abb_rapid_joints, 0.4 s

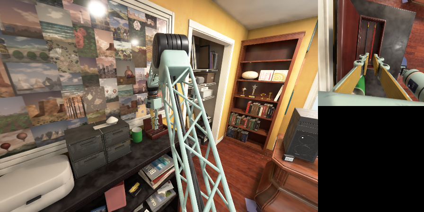R joints 28 34 84 -3 67 62, 737 -395 91, -10 0 -99, -99 -2 10, 18. Torso joints 180. Camera 51 149 545, 72 -62 -30, -65 -76 0
MoveAbsJ [28.0,34.4,83.7,-3.1,67.2,62.4], vmax, fine, tool0;
g_MoveTo 17.8;
Set_torso [180.1];

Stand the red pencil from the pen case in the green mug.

MoveAbsJ [28.0,35.8,87.0,-3.1,62.4,63.1], vmax, fine, tool0;
g_MoveTo 18.1;
